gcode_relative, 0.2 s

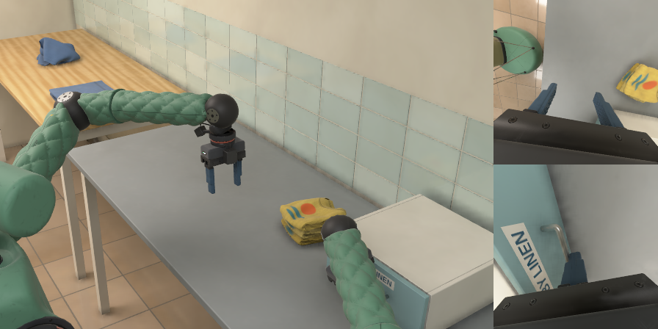R 835 -224 66, 37 -2 -93, -93 4 -37, 0. L 691 151 243, 0 -5 -100, 100 -4 0, 70. Base. Camera -100 -1030 1020, 53 72 -45, 81 -59 1

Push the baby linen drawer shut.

T1 G91 G1 X2.3 Y-0.3 Z0.2
